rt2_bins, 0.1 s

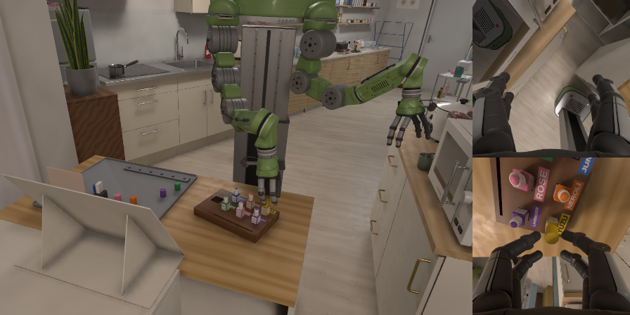R 593 18 101, 4 16 -99, -97 24 0, 32, tips 18 -24 147, 18 24 147, -18 23 146, -18 -23 147. L 391 510 253, 15 15 -98, 46 -89 -6, 126, tips 18 74 147, 18 -74 147, -18 -74 147, -18 74 147. Base. Camera 1491 -75 672, -90 -3 -43, -5 100 4

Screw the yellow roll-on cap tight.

0 125 128 128 128 128 170 191 128 128 128 128 128 128 128 128 128 128 128 128 128 128 128 128 128 128 0 128 128 128 128 128 128 128 128 128 128 128 128 128 128 128
